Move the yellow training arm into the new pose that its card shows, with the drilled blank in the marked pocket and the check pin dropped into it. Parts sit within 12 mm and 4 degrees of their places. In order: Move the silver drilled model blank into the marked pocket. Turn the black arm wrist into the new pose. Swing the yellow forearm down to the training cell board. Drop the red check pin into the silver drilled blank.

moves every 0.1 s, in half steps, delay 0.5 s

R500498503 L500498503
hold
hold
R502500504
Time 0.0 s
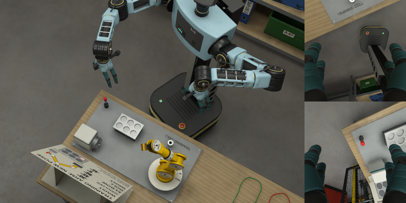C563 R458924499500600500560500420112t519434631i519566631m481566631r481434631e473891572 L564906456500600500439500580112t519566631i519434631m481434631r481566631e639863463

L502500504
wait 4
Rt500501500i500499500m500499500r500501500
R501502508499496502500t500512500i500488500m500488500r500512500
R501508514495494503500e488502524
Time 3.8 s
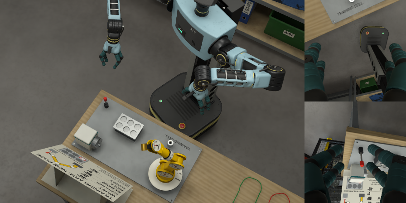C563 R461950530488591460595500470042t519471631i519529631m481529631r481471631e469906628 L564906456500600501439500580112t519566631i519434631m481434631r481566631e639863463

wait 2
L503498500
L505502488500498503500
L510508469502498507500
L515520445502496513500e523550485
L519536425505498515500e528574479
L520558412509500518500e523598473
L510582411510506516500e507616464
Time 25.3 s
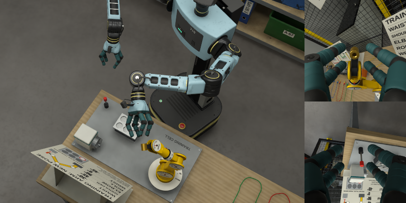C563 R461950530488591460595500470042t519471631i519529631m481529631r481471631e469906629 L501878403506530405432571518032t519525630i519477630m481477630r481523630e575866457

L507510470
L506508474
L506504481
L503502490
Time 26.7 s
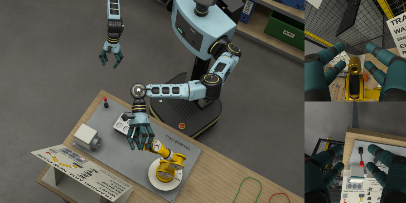C563 R461950530488591460595500470042t519471631i519529631m481529631r481471631e469906629 L502882392506530405432571518029t519522631i519477631m481477631r481523631e575870455

Lt500494498i500510497m500511497r500489497
Lt500485493i500524489m500527489r500473489
Lt500478488i500533479m500538479r500462479
Lt500484491i500525484m500535481r500466481
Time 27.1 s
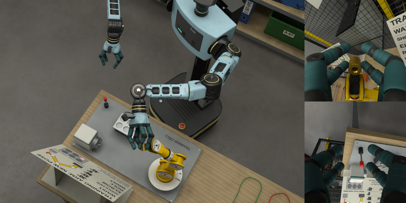C563 R461950530488591460595500470042t519471631i519529631m481529631r481471631e469906629 L502881392506530405432571518017t519517631i519484630m481481631r481519631e575870455

Lt500492496i500512492m500527487r500473487
Lt500499499i500503498m500518493r500482493
Lt500505502i500493502m500508498r500492498
Lt500508503i500490503m500505499r500495499
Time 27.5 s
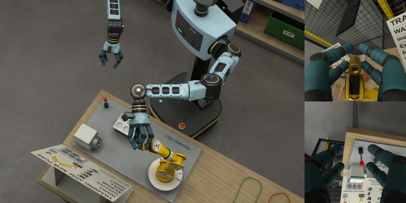C563 R461950530488591460595500470042t519471631i519529631m481529631r481471631e469906629 L502882392506530405432571518000t519508628i519496627m481482630r481517630e575870455

Lm500505499r500495499
Lt500497499i500505498m500516494r500484494
Lt500485493i500520489m500528486r500472486
Lt500479489i500529482m500536479r500464478
Lt500486492i500521487m500535480r500465480
Lt500493497i500511494m500528487r500473487
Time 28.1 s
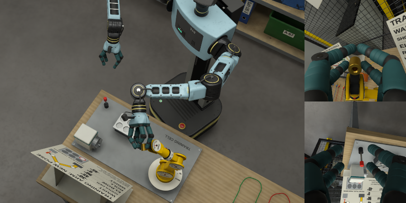C563 R461950530488591460595500470042t519471631i519529631m481529631r481471631e469906629 L502881392506530405432571518006t519513629i519491628m481482631r481518631e575870455

Lt500499500i500502499m500519493r500482493
Lt500506502i500493503m500509497r500491497
Lt500508503i500489504m500505499r500496499
hold
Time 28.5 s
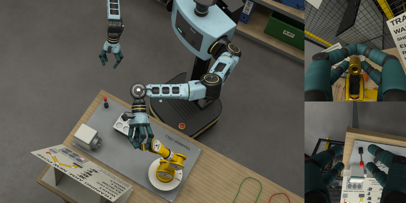C563 R461950530488591460595500470042t519471631i519529631m481529631r481471631e469906629 L502881392506530405432571518000t519508627i519497625m481483631r481516631e575870455

Lt500496499i500504498m500516494r500484494
Lt500485493i500520489m500528486r500472486
Lt500479489i500529482m500537478r500463478
Lt500486492i500521487m500535480r500465480
Lt500493496i500511494m500527486r500473486
Lt500500499i500501499m500519492r500482492
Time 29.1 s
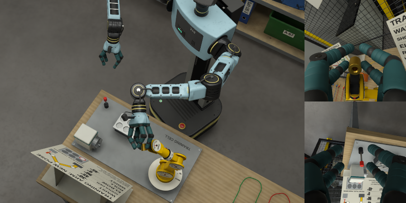C563 R461950530488591460595500470042t519471631i519529631m481529631r481471631e469906629 L502881392506530405432571518011t519515630i519488629m481482631r481518631e575870455

Lt500506502i500492503m500509497r500492497
Lt500508504i500488505m500505499r500496499
Lt500506503i500490504
Lt500495498i500506497m500518493r500482493
Lt500483492i500523487m500531484r500469484
Lt500479489i500529482m500537478r500463478
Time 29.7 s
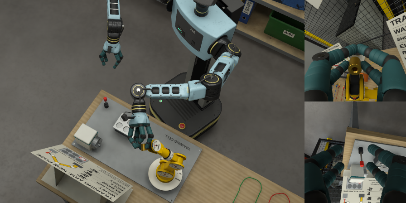C563 R461950530488591460595500470042t519471631i519529631m481529631r481471631e469906629 L502881392506530405432571518000t519509627i519497625m481483631r481517631e575870455

Lt500486493i500520487m500536479r500464479
Lt500493496i500511493m500528485r500472485
Lt500499500i500502499m500520492r500481492
Lt500506502i500493503m500510496r500490496
